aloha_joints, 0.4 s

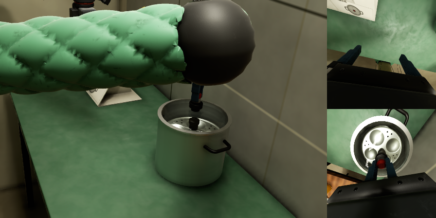R joints 108 42 -111 104 -79 78 111, 774 -176 1027, 0 0 -100, 78 62 0, 24. L joints 85 59 -76 130 -86 99 -109, 583 237 1071, 0 0 -100, 0 -100 0, 110. Torso joints 671. Base. Camera 190 -975 1485, 46 76 -46, 88 -48 7
[1.481, 1.037, -1.320, 2.276, -1.501, 1.729, -1.901, 1.00, 1.884, 0.730, -1.943, 1.823, -1.388, 1.357, 1.932, 0.21, 0.671, 0.000, 0.000, 0.000]

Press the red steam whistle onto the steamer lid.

[1.481, 1.037, -1.320, 2.275, -1.502, 1.729, -1.901, 1.00, 1.877, 0.729, -1.946, 1.821, -1.394, 1.351, 1.932, 0.00, 0.670, 0.000, 0.000, 0.000]
